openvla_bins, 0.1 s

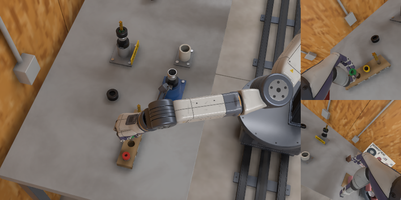R 234 -497 1338, 3 52 85, -97 -21 16, 96, tips 15 -12 123, 21 106 124, 4 106 125, -13 107 122, -28 104 102. L -61 107 1226, 2 52 85, 97 21 -15, 18, tips 14 -31 124, 24 -64 126, 6 -64 125, -10 -40 61, -21 -40 55. Camera 1184, -2 -52 -85

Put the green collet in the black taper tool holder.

128 128 128 128 128 128 255 128 128 128 128 128 128 128 128 128 128 128 128 128 128 128 136 113 126 128 128 128 7 128 128 128 128 128 128 128 128 128 128 128 127 128 128 128
